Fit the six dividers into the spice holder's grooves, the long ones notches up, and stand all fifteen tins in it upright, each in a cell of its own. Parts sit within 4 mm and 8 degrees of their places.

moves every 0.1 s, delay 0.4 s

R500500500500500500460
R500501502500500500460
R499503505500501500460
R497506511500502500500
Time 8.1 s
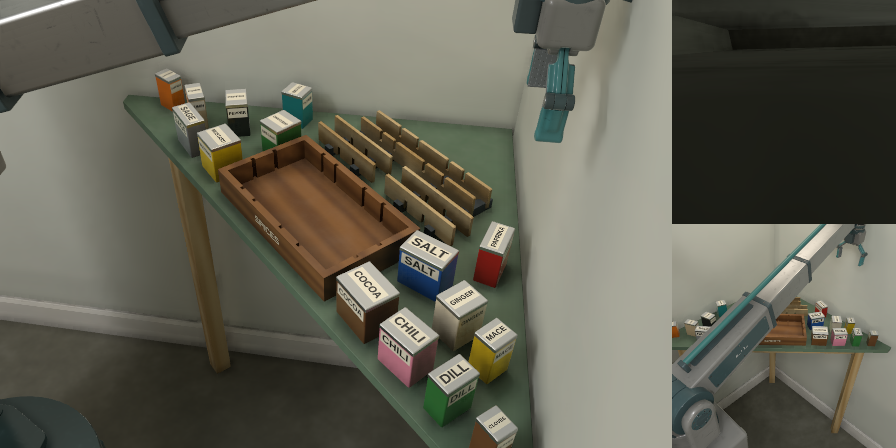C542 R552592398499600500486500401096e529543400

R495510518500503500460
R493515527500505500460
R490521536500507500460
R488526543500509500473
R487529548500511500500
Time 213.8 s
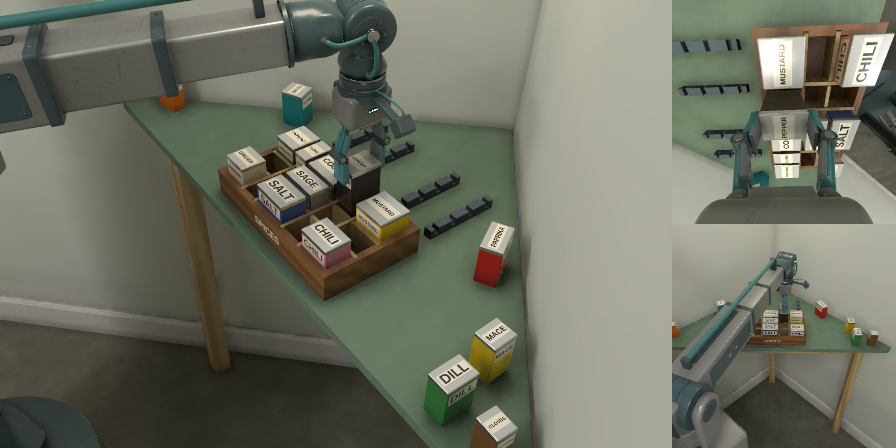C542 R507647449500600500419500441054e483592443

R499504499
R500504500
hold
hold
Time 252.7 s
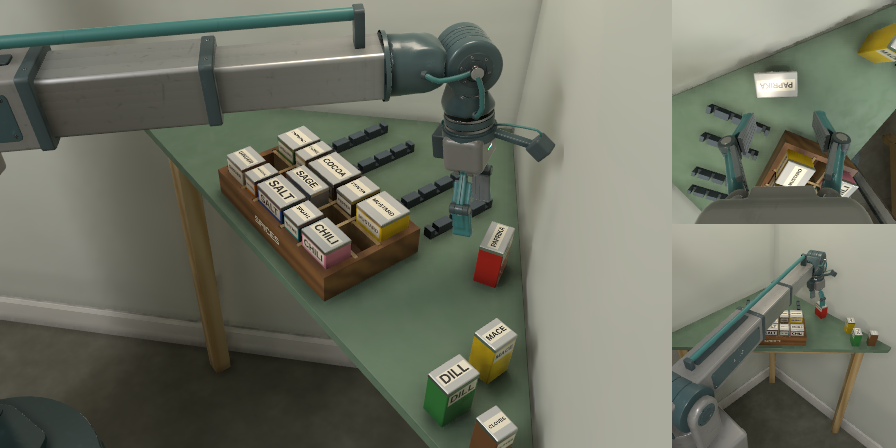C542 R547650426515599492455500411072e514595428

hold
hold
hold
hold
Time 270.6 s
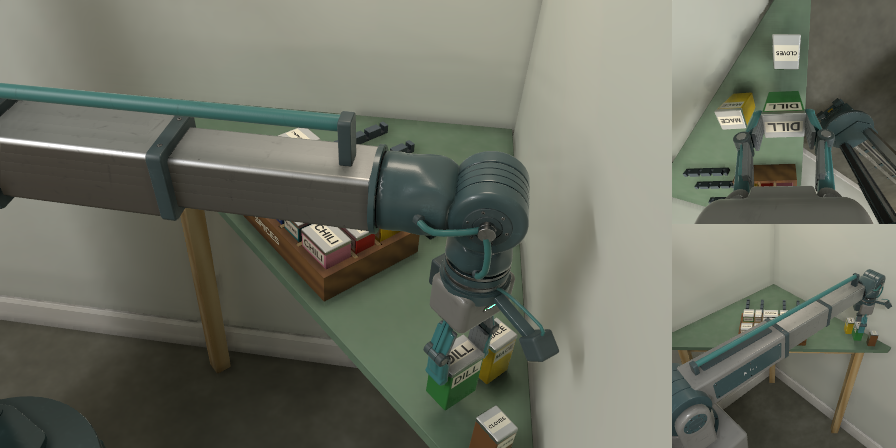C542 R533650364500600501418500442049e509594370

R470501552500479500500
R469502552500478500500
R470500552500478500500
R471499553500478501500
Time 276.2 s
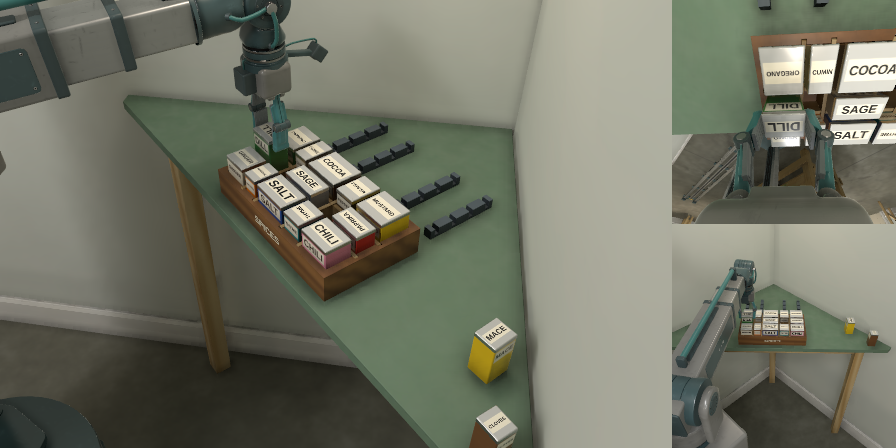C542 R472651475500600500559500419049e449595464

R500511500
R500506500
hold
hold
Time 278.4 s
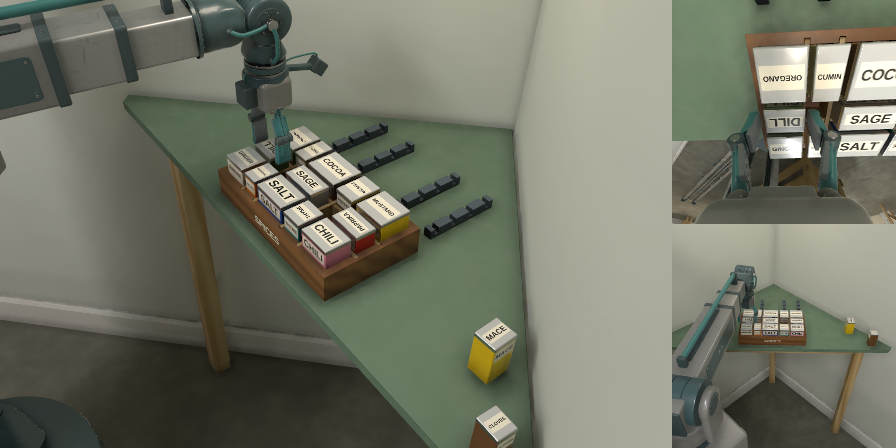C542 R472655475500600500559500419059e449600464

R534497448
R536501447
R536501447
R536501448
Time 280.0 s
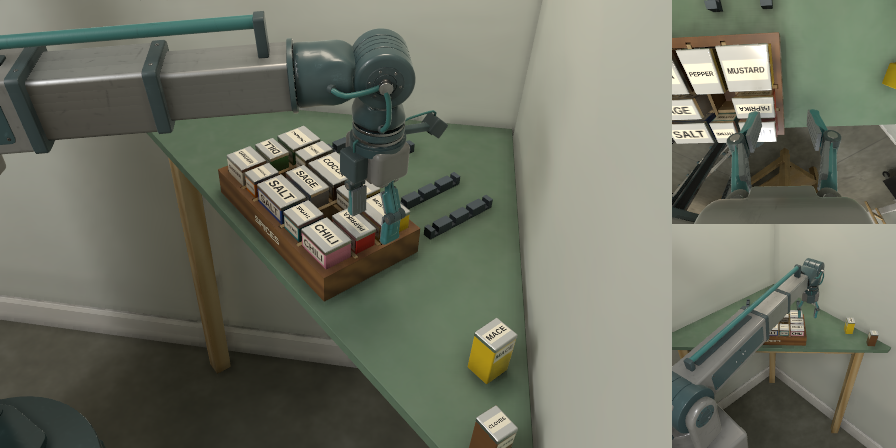C542 R513648417499600500559501419059e487593418

R534498450
R533498452500500499500
R530500458
R526501466
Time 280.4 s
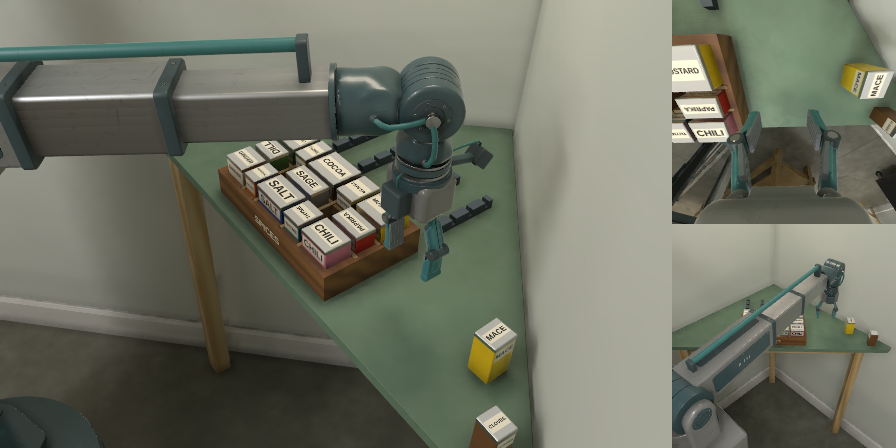C542 R524648400499600500559500419059e499593403

R522504476
R521505483
R521507489
R521507494
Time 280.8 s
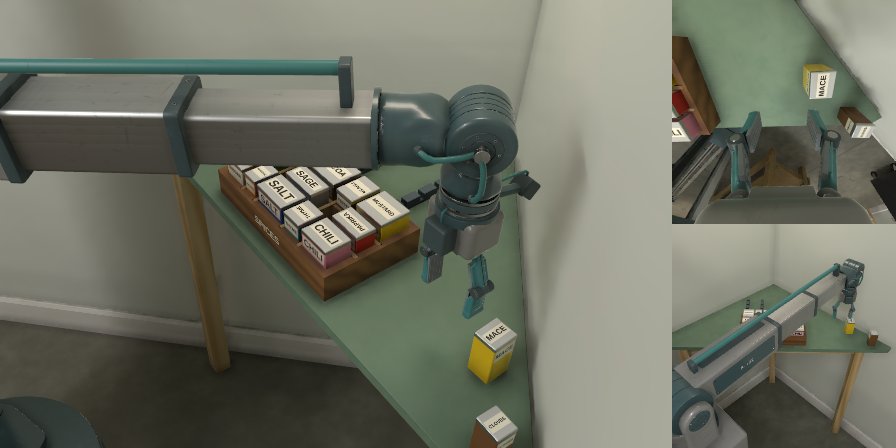C542 R536648384500600500559500419059e511592387

R518508497
R514507498
R509505499
hold
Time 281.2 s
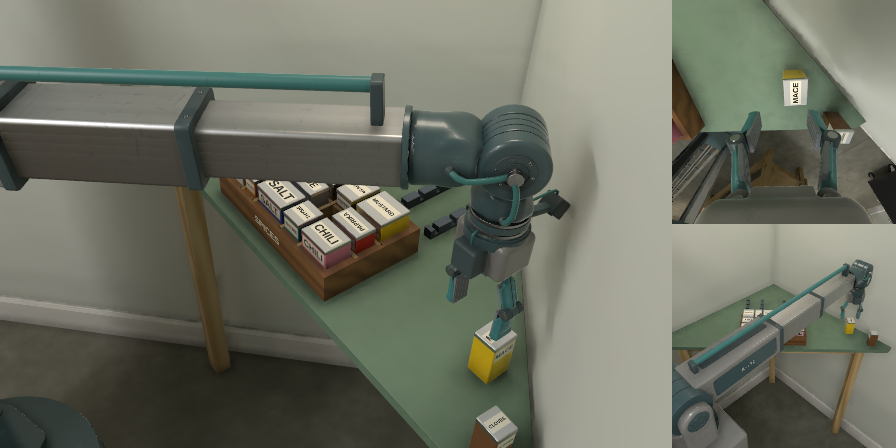C542 R542649380500600500559500419059e516593383

hold
hold
hold
hold
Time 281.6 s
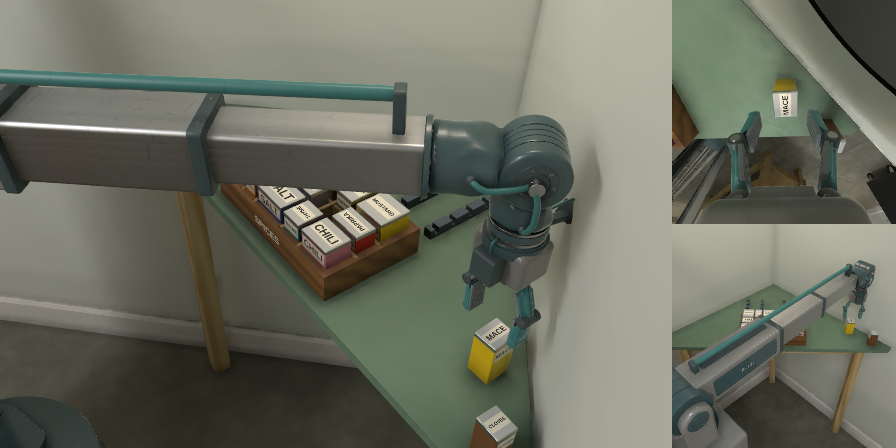C542 R546651379500600500559500419059e522595383

hold
R501503500
R502505501
R503508501
R503509502
R503511501
R502512501
R501512500
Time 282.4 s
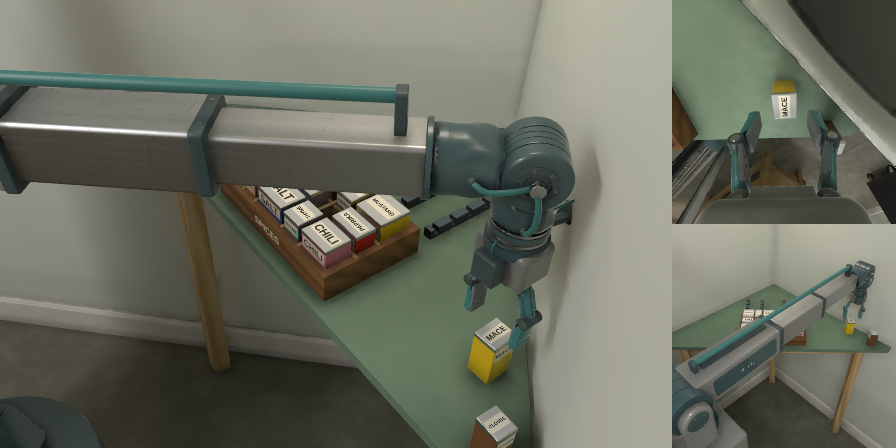C542 R547652379500600500559500419059e522596383

R500511501
hold
hold
R500501500
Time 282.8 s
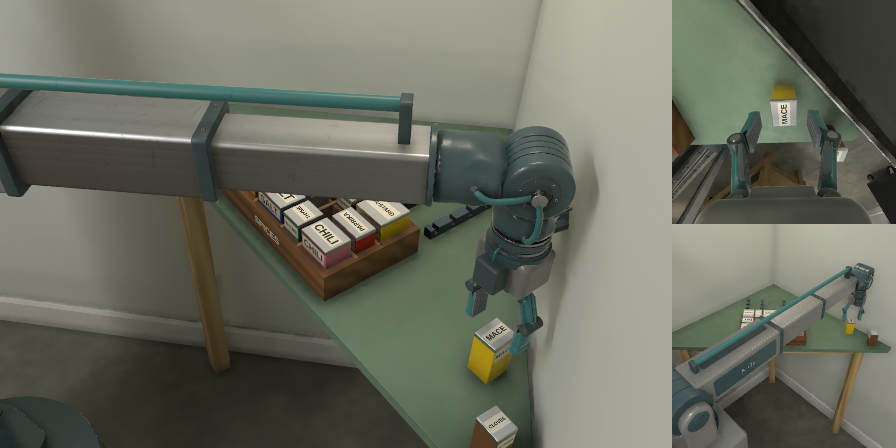C542 R548655379500600500559500419059e523599383

hold
hold
R500500500500499500460
R500500500500499500460
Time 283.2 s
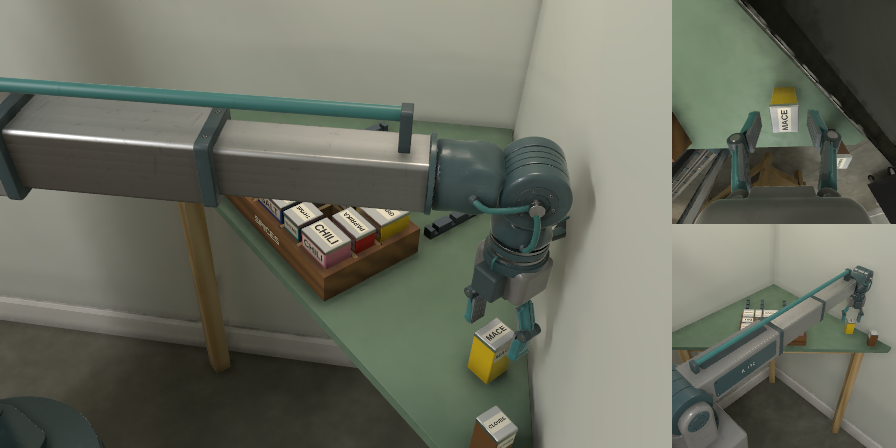C542 R548658380500600500559500419059e523602383

R500500500500500500460
R500500500500500500460
R500500500500500500460
R500500500500500500490
R500500500500500500490
R500500500500500500490
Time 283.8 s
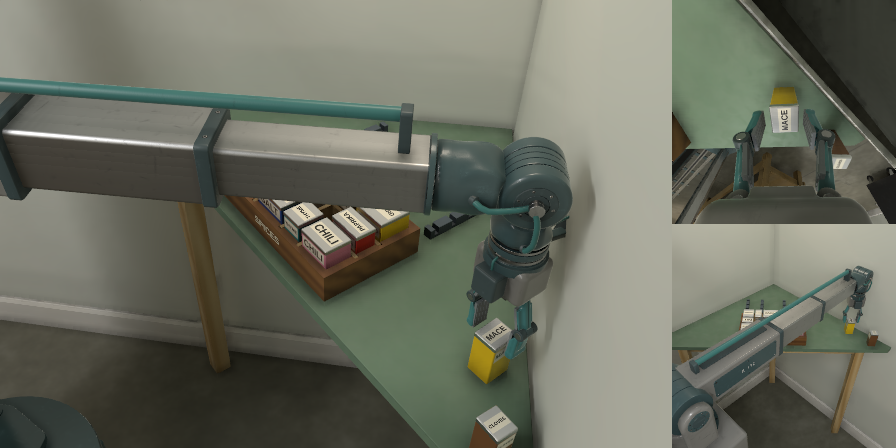C542 R548658380500600500560500420044e523602383

hold
hold
hold
hold
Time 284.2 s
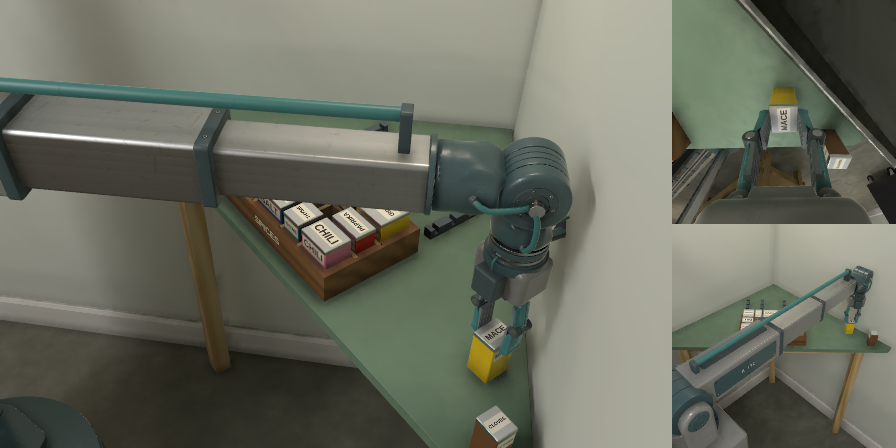C542 R548658380500600500560500420034e523602383

R499497500
R498493500
R496487501
R493480502
R488471503
R483463503
R479457503
R477455505500501501500
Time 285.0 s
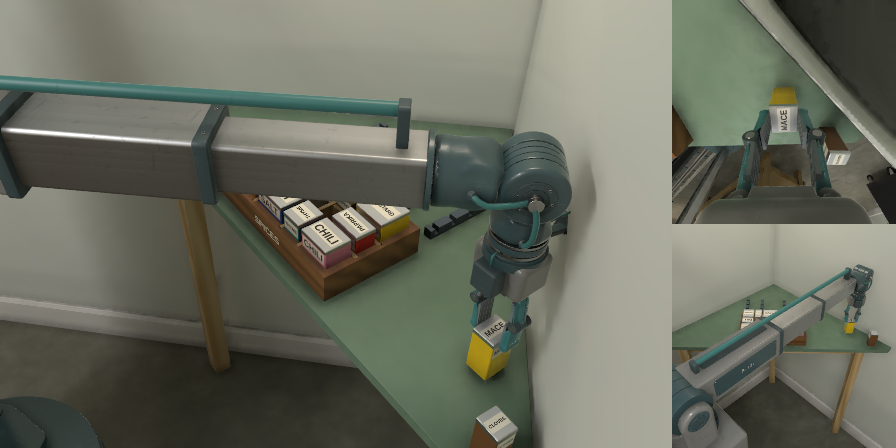C542 R547655380500600500560500420034e522599383

R476462510500506501500
R477471516500511501500
R477484522500517500500
R478492527500521500500
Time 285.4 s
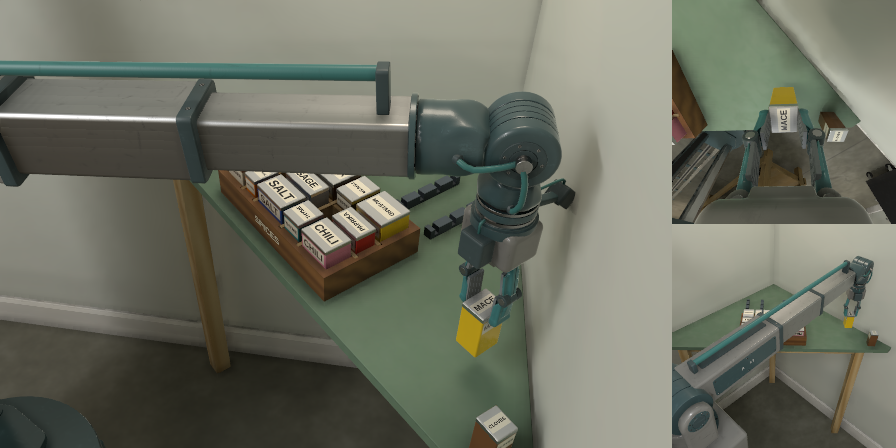C542 R542644381500600500560500420034e518591384

R478497531500524500500
R479499534500525500500
R479500535500525500500
R479500534501525500500
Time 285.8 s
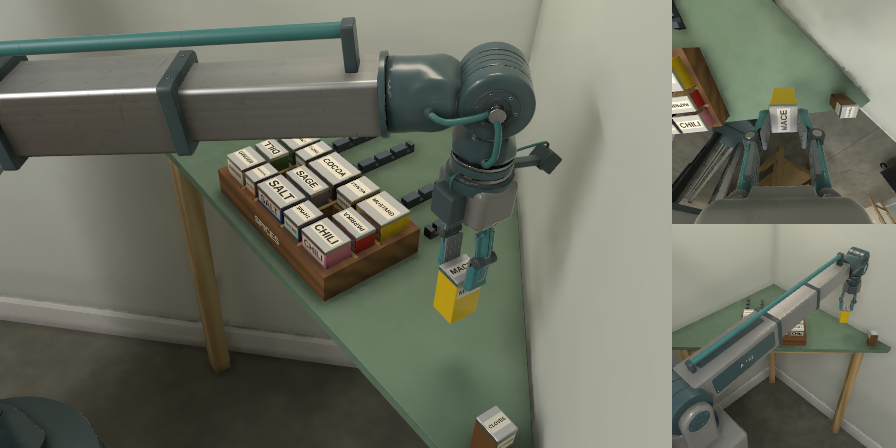C542 R534635386499600500549500413034e511582388

R478500534501524500500
R477499532501524500500
R477499532500524500500
R477499531500525500500
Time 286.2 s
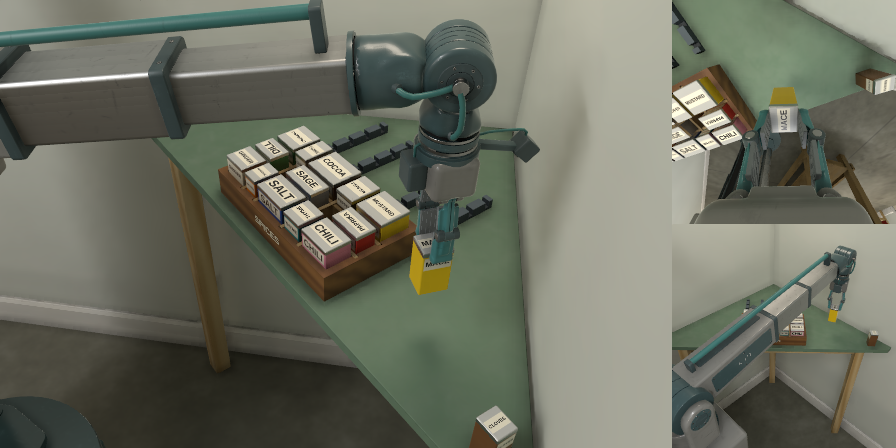C542 R527635397499600499523500403034e503581397

R478499532500525500500
R478500532500525500500
R478500533500525500500
R477500533500525500500
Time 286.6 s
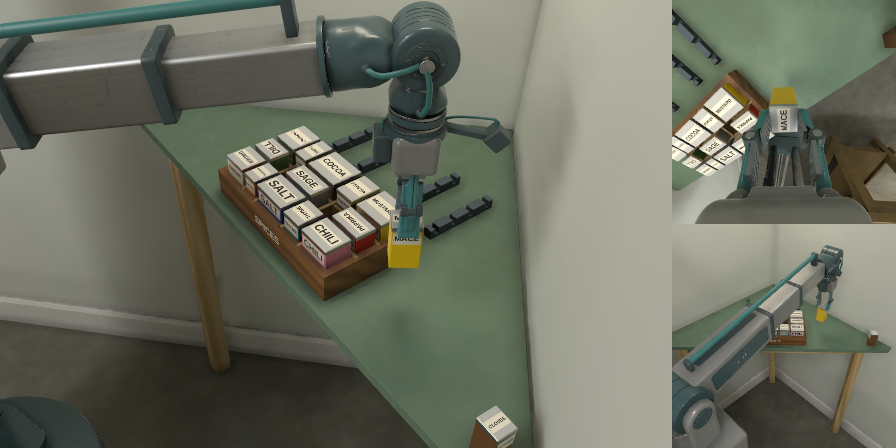C542 R520634407500600500496500400034e496581406

R476500533501525500500
R475501532501524500500
R475501532501524500500
R475501532500524501500
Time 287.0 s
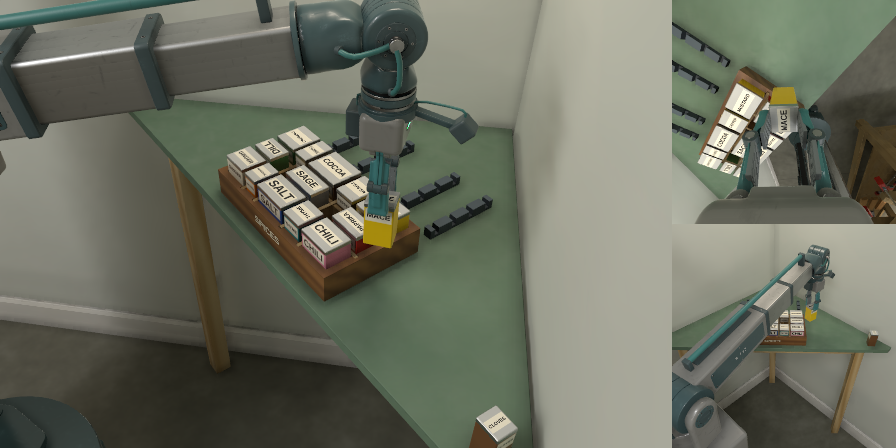C542 R513634418500600500468500405034e489581415

R476501532500525501500
R478501530500524501500
R482502526500521500500
R487504522500517500500
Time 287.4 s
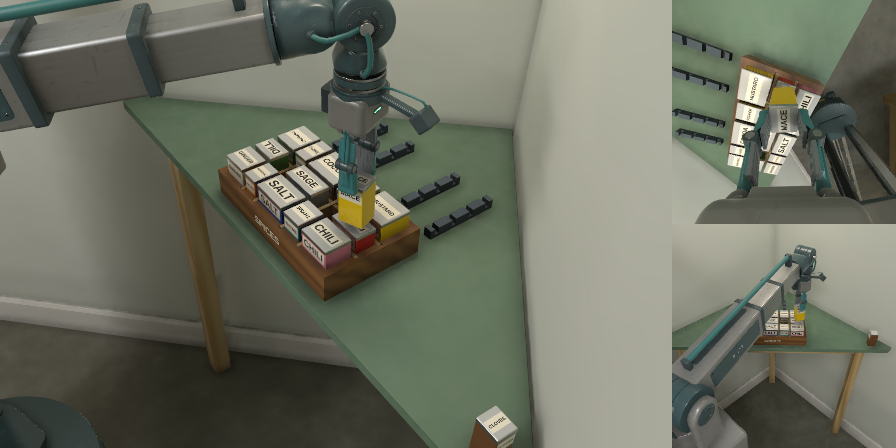C542 R505635428500600500444500417034e481582424

R492509515500512500500
R496514509
R499519504
R500522502
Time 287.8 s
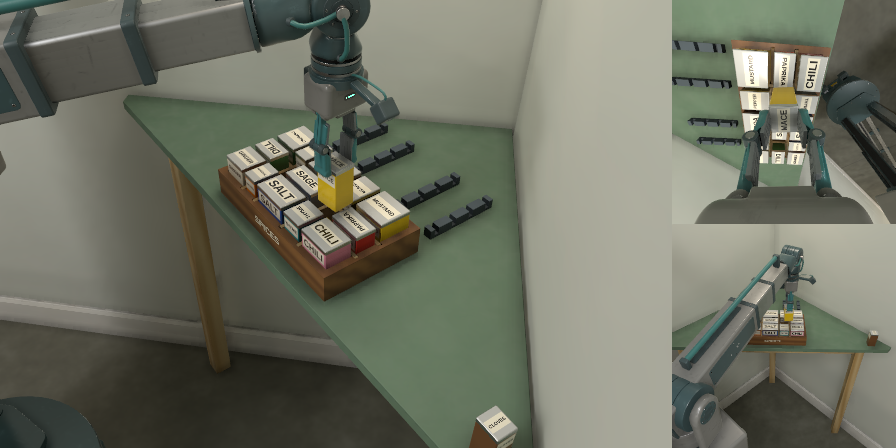C542 R498635438500600500424500435034e474582433

R500521501
R500517501
hold
hold
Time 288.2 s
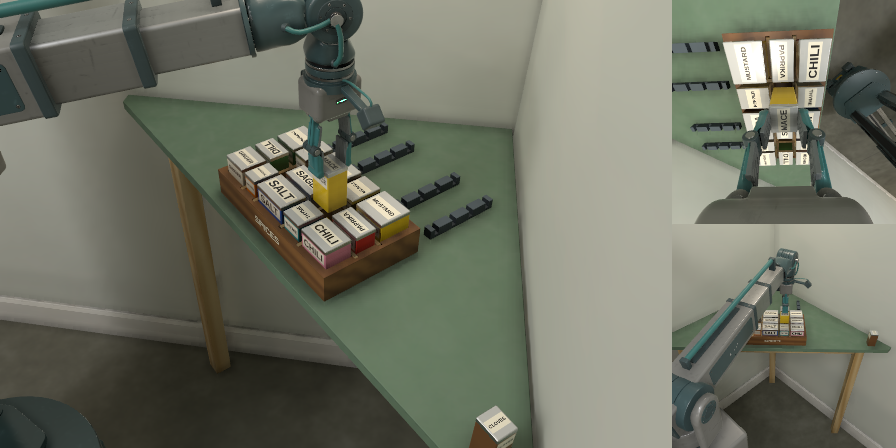C542 R497640441499600500419500441034e472585436

hold
hold
hold
hold
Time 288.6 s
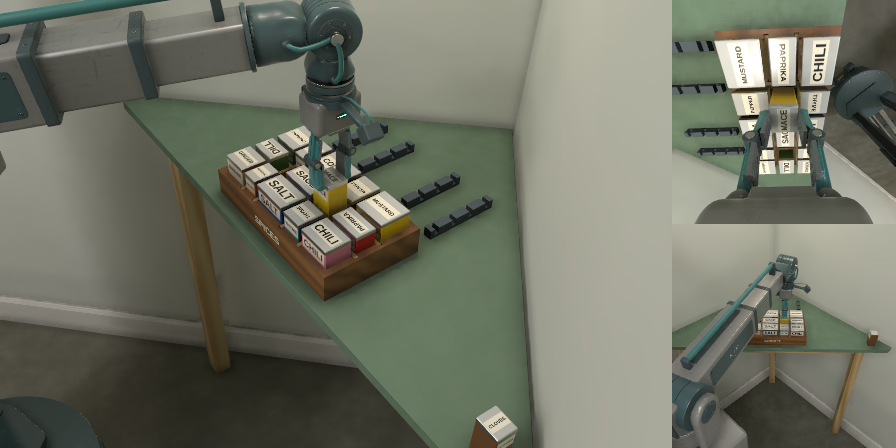C542 R497645441499600500419500441034e472590436

hold
R500500499
R500501498
R500502498
R499502498
R499502499
R499502500
R499503500
R499503500
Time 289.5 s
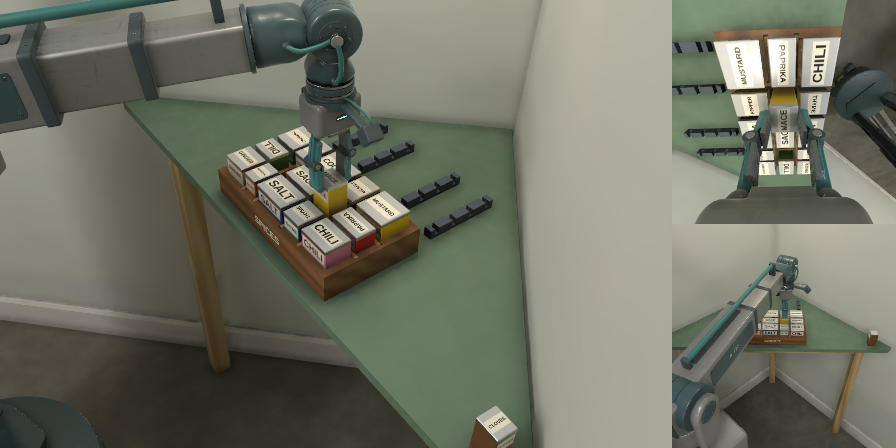C542 R497645441499600500419500441034e472591436

hold
hold
hold
hold
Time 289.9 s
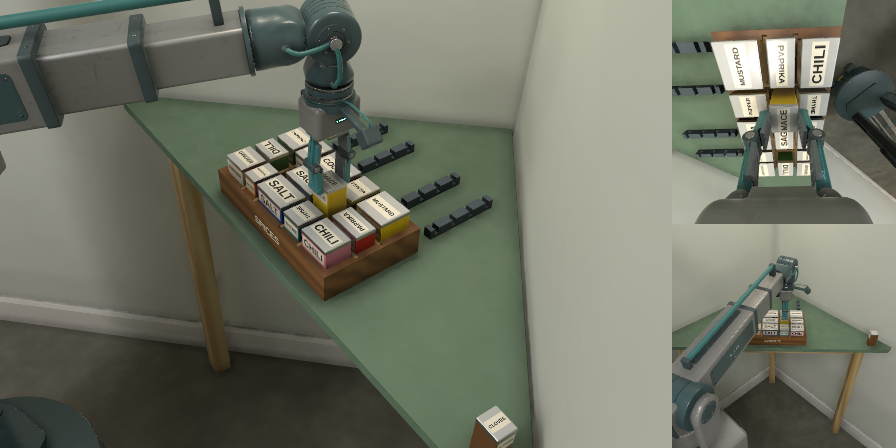C542 R496646441499600500419500441034e472592436

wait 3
R501501500
R501502500
R501504501
R501504501
R500504501
R501503501
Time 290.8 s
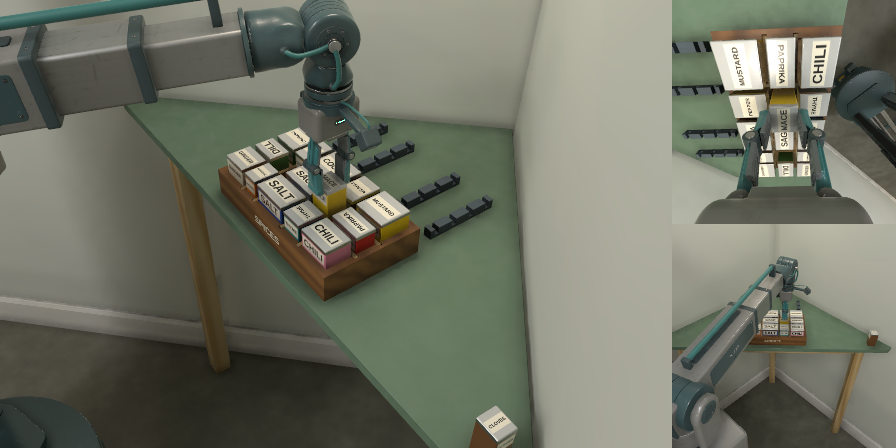C542 R496647441500600501419500441034e472592436

hold
hold
hold
hold
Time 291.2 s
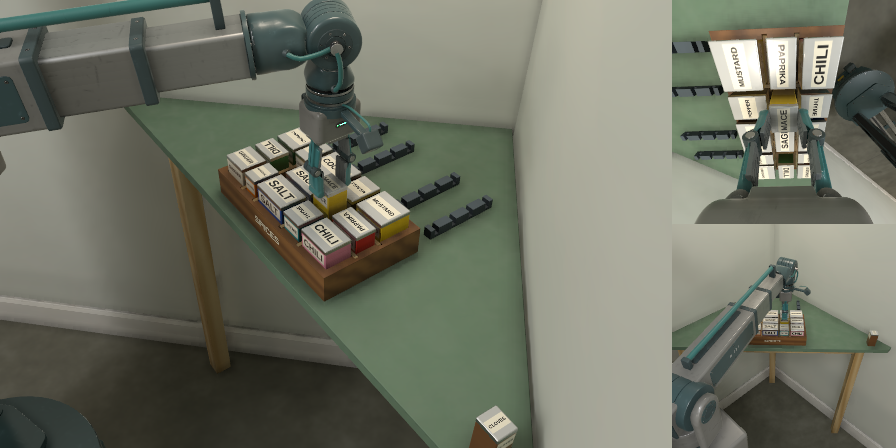C542 R496648441499600500419500441034e472593436

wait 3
R500503499
R500507499
R500511499
R500512500
R500510499
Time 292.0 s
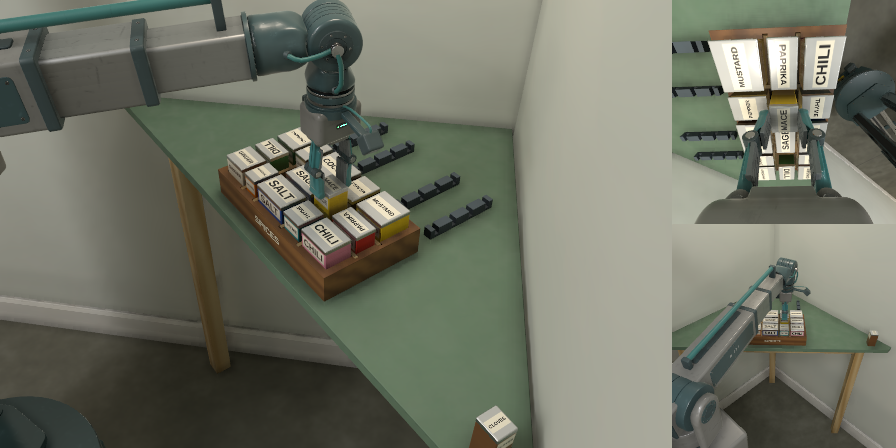C542 R497648441499600500419500441034e472593436

R500508499
hold
hold
hold
